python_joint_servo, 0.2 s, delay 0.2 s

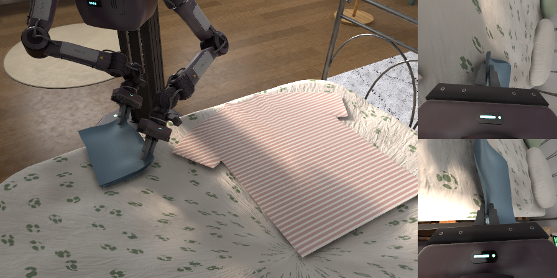R joints 55 -4 -115 93 -36 -92 92, 359 131 609, 82 10 -57, 53 -52 67, 7. L joints -18 34 0 108 -23 -33 -76, 512 294 610, 73 -11 -67, 54 -51 67, 6. Torso joints 545. Camera 1311 750 1451, -73 -21 -65, -28 96 0
right.servo_j([0.959, -0.066, -2.001, 1.631, -0.625, -1.609, 1.601])
right.gripper.move(0.007)
left.servo_j([-0.307, 0.589, -0.007, 1.883, -0.394, -0.584, -1.324])
left.gripper.move(0.006)
torso.move(0.545)

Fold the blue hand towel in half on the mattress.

right.servo_j([0.959, -0.068, -2.001, 1.626, -0.625, -1.606, 1.600])
right.gripper.move(0.022)
left.servo_j([-0.304, 0.590, -0.006, 1.880, -0.398, -0.583, -1.321])
left.gripper.move(0.022)
